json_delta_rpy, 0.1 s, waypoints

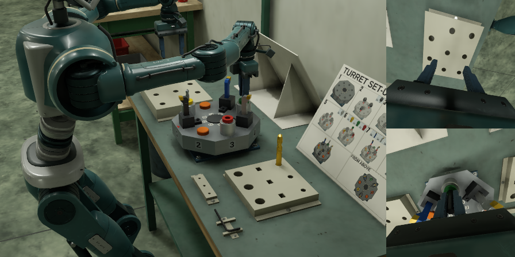R 563 -12 156, 0 0 -100, 0 -100 0, 13. L 425 320 212, 0 0 -100, -100 1 0, 61. Base. Camera -49 -1308 798, 28 84 -47, 94 -34 -4

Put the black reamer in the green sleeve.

{"right": {"position": {"x": 0.0, "y": 0.0, "z": -1.0}, "rotation": {"roll": 0.0, "pitch": 0.0, "yaw": -0.5}, "grip": 0.25}, "left": {"position": {"x": 0.1, "y": -0.1, "z": 0.2}, "rotation": {"roll": 0.1, "pitch": -0.1, "yaw": 0.0}}, "base": {"forward": -0.2, "left": -0.1, "turn_left": 0.0}}
